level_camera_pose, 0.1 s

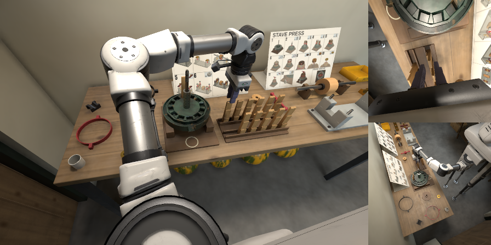R 191 417 489, -1 100 0, -16 0 99, 22. Base. Camera 1418, 0 76 65, 100 0 0
R548604372499600500484500599022 B500500500

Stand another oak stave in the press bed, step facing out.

R548608372
